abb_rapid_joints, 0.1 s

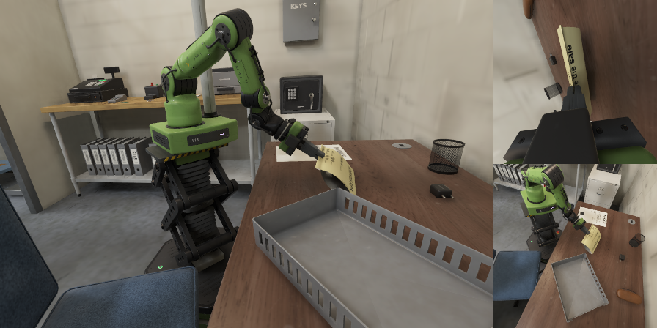R joints -9 62 19 122 -8 -56 60, 464 250 94, 68 48 -55, -45 -32 -84, 2. Torso joints 192. Camera 938 -350 357, -77 52 -35, 58 81 -6
MoveAbsJ [-8.6,61.8,18.9,122.3,-8.3,-55.7,59.7], vmax, fine, tool0;
g_MoveTo 1.8;
Set_torso [191.9];

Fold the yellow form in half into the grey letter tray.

MoveAbsJ [-10.9,61.1,17.7,122.1,-0.9,-46.8,67.2], vmax, fine, tool0;
g_MoveTo 5.1;
